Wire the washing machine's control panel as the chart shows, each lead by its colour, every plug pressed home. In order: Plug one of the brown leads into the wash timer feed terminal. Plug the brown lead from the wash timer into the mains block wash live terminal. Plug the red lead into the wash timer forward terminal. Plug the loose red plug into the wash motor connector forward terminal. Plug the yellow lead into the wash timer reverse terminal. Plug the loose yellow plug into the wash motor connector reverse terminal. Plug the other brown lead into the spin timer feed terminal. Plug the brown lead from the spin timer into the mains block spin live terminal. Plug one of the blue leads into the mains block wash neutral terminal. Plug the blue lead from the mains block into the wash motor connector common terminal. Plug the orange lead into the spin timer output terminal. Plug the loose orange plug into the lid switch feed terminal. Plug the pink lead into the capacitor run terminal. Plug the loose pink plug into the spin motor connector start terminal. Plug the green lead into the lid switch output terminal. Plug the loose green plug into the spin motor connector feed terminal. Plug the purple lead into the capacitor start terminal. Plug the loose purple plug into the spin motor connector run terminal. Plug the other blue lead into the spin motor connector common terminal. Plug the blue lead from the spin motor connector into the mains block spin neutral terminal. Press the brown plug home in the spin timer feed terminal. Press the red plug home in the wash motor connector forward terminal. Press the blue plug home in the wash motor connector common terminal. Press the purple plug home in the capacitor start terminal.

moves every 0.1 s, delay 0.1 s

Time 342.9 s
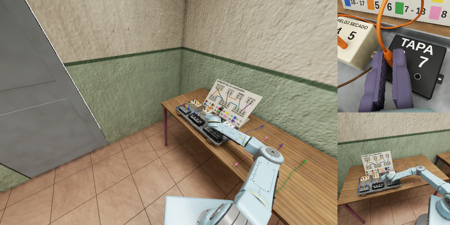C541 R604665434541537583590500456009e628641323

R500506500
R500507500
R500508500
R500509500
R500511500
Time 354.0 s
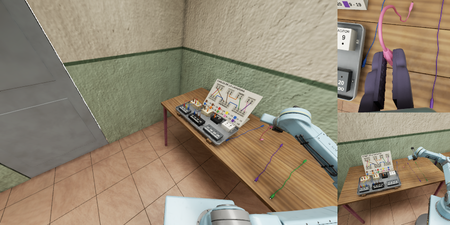C541 R649617360544570556579501438009e653616262

R505476498511493493500e501518494
R504478497510493494500e501518496
R503478497509493494500e500516497
R503477498509493494500e500509494
R503478497509494494500e501502487
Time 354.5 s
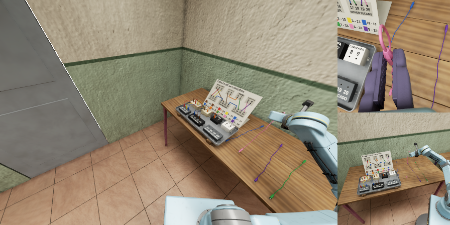C541 R652604359544551574586501449009e653626260

R501481494507495496500e500494483
R499485491505497497500e499488480
R498490489e499489482
R496492488501499500500e499492486
R495492488e498486483
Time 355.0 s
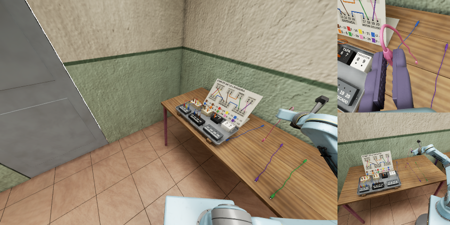C541 R652594356541539582589500455009e653621251

R495494487e496480478
R495493487
R495493487
R496495490
R497496493
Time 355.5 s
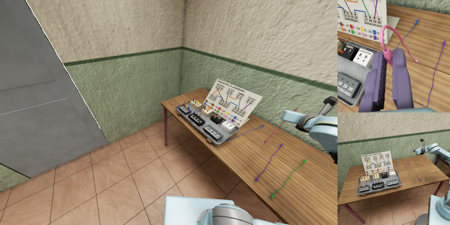C541 R649590349541539583590500456009e651614242

R498498496
hold
R500500500
hold
hold
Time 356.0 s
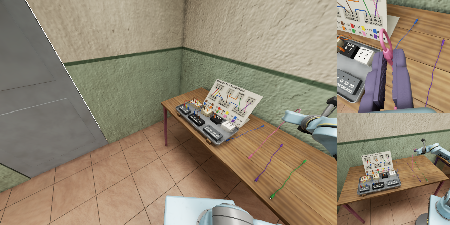C541 R648589347541539583590500456009e651613239

hold
hold
hold
hold
hold
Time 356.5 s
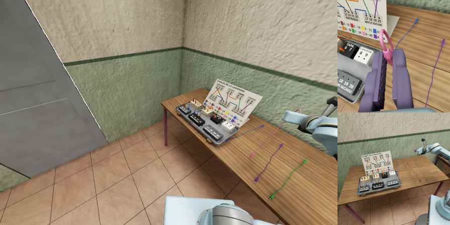C541 R648589347541539583590500456009e651613239

hold
hold
hold
hold
hold
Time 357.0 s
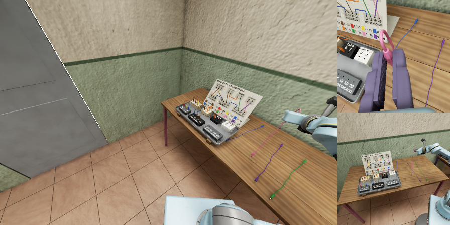C541 R648589347541539583590500456009e651613239

hold
hold
hold
hold
hold
